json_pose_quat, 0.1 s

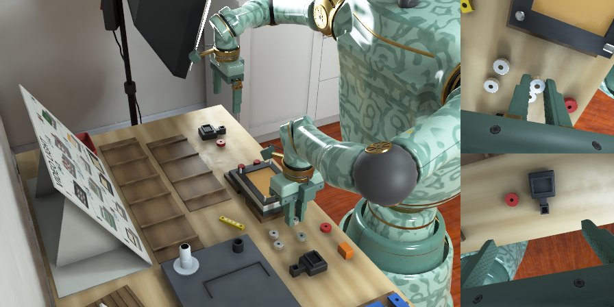R 347 -366 118, 1 0 -100, 2 -100 0, 110. L 374 58 38, 0 0 -100, -99 -12 0, 18. Base. Camera 869 811 825, -34 -75 -57, -91 42 -1
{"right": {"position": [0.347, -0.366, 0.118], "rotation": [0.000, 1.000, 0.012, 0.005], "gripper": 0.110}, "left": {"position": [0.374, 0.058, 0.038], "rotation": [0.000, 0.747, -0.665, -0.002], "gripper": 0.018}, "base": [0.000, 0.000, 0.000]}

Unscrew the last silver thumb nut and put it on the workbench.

{"left": {"position": [0.374, 0.058, 0.023], "rotation": [-0.002, 0.717, -0.697, 0.001], "gripper": 0.010}}
